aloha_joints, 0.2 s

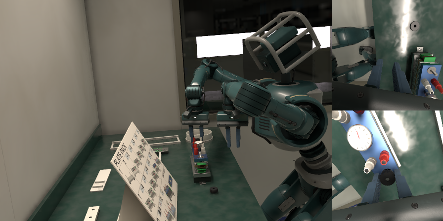R joints 120 28 -110 112 -67 77 0, 386 -80 897, 0 0 -100, 97 -24 0, 29. L joints 124 43 -95 137 -60 85 168, 261 124 936, 0 0 -100, 97 -23 0, 22. Torso joints 255. Base. Camera 461 1409 1365, 3 -98 -21, -100 -1 -8
[2.156, 0.745, -1.661, 2.387, -1.049, 1.479, 2.932, 0.20, 2.100, 0.494, -1.918, 1.951, -1.163, 1.343, -0.005, 0.26, 0.255, 0.000, 0.000, 0.000]

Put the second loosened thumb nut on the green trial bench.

[2.156, 0.745, -1.661, 2.387, -1.050, 1.479, 2.932, 0.20, 2.056, 0.505, -1.868, 1.951, -1.195, 1.380, -0.457, 0.00, 0.255, 0.000, 0.000, 0.000]
